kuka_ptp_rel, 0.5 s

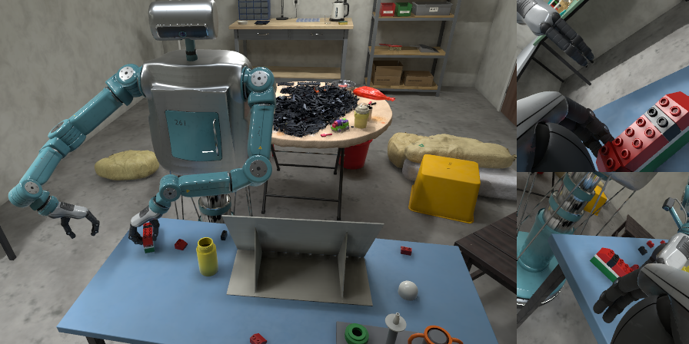R joints 55 42 -54 62 97 -92 -107, 458 -302 83, 0 0 -100, -46 89 1, 47, tips 15 16 124, 24 78 125, 7 78 125. L joints 46 8 -71 85 38 -55 4, 415 -97 49, 0 0 -100, -44 90 -1, 26, tips 15 -26 124, 24 -68 125, 6 -68 125. Torso joints 339. Base. Camera 1246 475 859, -84 -18 -52, -19 98 -3

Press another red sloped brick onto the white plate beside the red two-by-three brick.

R: GRIP(47.3)
L: PTP_REL {A1 -0.40, A2 -0.17, A3 -0.18, A4 -1.09, A5 -0.10, A6 1.00, A7 -0.52}
L: GRIP(11.2)
